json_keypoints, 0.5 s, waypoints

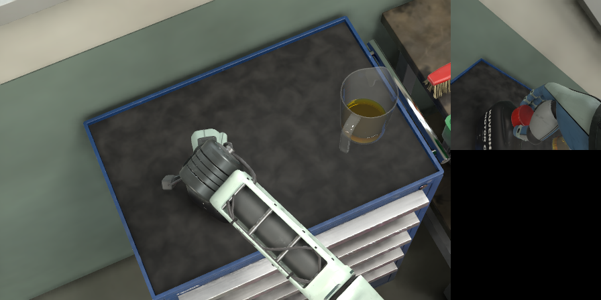R 440 -623 219, 1 -1 -100, -26 -96 1, 31, tips 10 18 104, 20 60 105, 3 63 104, -10 55 102, -23 58 92. Camera 560 -18 1521, -11 -42 -90, -92 40 -7
{"arm": {"points": [438.8, -621.6, 339.0, 446.6, -598.6, 218.8, 433.1, -647.6, 219.3], "thumb": [10.3, 18.1, 103.8], "index": [19.6, 60.5, 104.6], "middle": [2.9, 62.5, 104.3], "ring": [-10.5, 55.3, 102.5], "little": [-22.6, 57.7, 91.9]}}

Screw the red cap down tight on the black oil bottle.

{"arm": {"points": [438.2, -625.1, 321.7, 450.4, -612.3, 201.7, 426.4, -637.7, 201.7], "thumb": [15.3, 51.3, 91.5], "index": [16.8, 42.1, 99.6], "middle": [3.5, 51.0, 101.8], "ring": [-10.5, 52.4, 101.5], "little": [-22.6, 57.9, 91.9]}}
